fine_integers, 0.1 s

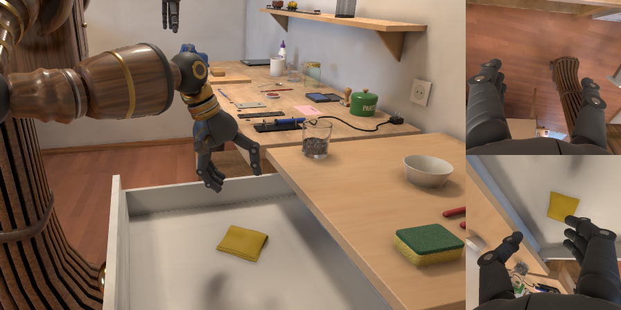R 468 -434 963, 40 -8 -91, -82 41 -40, 70, tips 0 -45 145, 23 42 146, 0 43 147, -23 43 146. L 435 370 1192, 0 0 -100, 0 -100 0, 126, tips 0 76 145, 23 -74 147, 0 -74 147, -23 -74 147. Camera 280 -1101 1315, 24 88 -41, 97 -25 1
46810,-43406,96287,-15078,23720,-4142,6988,0,-4456,14494,2303,4249,14649,0,4302,14651,-2303,4268,14646,43490,37021,119185,31415,-7,-17,12610,0,7575,14485,2303,-7409,14652,0,-7409,14652,-2303,-7410,14652

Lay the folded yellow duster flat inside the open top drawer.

done
